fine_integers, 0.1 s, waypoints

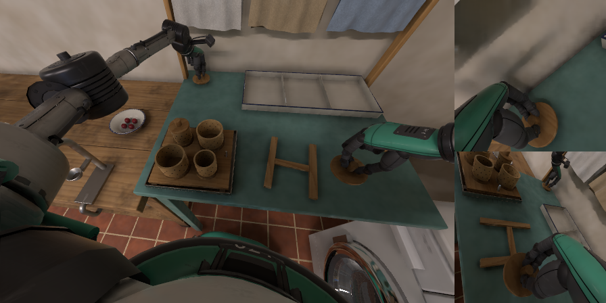R 347 -207 108, 0 0 -100, 63 78 0, 10, tips 15 34 124, 24 60 125, 6 58 125, -10 43 56, -22 42 51. L 734 308 31, 0 0 -100, -100 -6 0, 10, tips 14 -32 124, 25 -57 126, 7 -56 125, -10 -43 56, -22 -42 51. Base. Head 14 52. Camera 109 19 433, 53 15 -83, 25 -97 -2
34744,-20733,10812,-10440,-29581,-3,986,1503,3423,12409,2367,6040,12534,558,5777,12464,-1001,4322,5592,-2198,4191,5084,73411,30830,3123,22868,-21463,19,975,1425,-3174,12425,2452,-5659,12564,659,-5639,12496,-1011,-4277,5558,-2204,-4224,5078,0,0,0,2503,9001

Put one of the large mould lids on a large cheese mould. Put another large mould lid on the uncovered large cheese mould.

34125,-15710,11618,-11219,-29400,1,0,1605,4501,12099,2245,5348,12321,550,5355,12283,-1016,4277,5549,-2134,4111,5128,73377,30821,3197,22863,-21464,20,0,1580,-4409,12049,2266,-4917,12292,617,-5178,12287,-1029,-4300,5538,-2149,-4182,5108,2,-59,-3,2376,8944
